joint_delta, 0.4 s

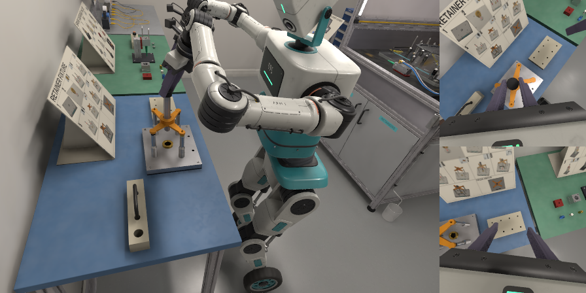R joints 104 72 -84 120 -97 94 61, 462 -344 240, 38 -9 -92, -25 -97 0, 82. L joints 100 15 -77 100 -97 89 51, 470 -45 266, 34 -23 -91, -56 -83 0, 33. Torso joints 364. Base. Camera 446 761 709, -17 -75 -64, -99 13 11

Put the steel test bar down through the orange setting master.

R500501500501500500501500 L452512461535445462521467 B500500500
